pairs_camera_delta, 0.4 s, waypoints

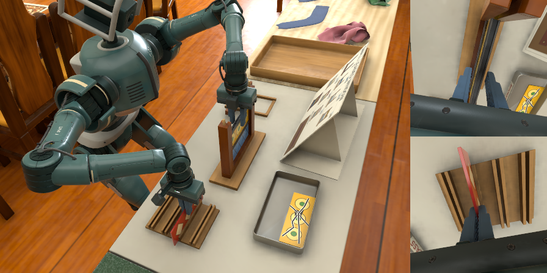R -52 208 1004, 9 74 67, -90 -23 38, 3. L 103 -50 1109, 9 74 67, 90 23 -38, 24. Base. Camera 887, -9 -74 -67

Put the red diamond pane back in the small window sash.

R: position x=-1 y=-6 z=-5 rotation rx=+0.0 ry=+0.1 rz=+0.0 grip=-3 | L: position x=-1 y=-7 z=-6 rotation rx=-0.1 ry=+0.0 rz=+0.0 grip=+5 | base forward=+0 left=+0 turn_left=+0.0
